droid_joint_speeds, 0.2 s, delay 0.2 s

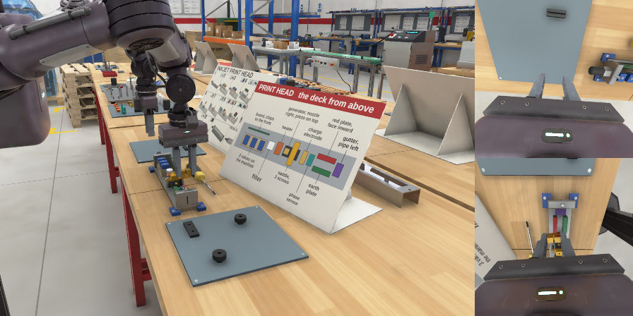R joints 111 34 -114 112 -73 11 70, 437 -128 978, 0 0 -100, -100 -9 0, 25. L joints 126 53 -131 121 -70 12 -28, 413 245 987, 0 0 -100, 0 -100 0, 36. Torso joints 756. Base. Camera 230 -995 1329, 35 87 -34, 93 -37 0

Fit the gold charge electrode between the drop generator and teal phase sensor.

[-0.13, -0.08, 0.00, 0.00, 0.06, -0.13, 0.21, 1.00, 0.00, 0.00, 0.00, 0.00, 0.00, 0.00, 0.00, 0.68, 0.000, 0.000, 0.000, 0.00]
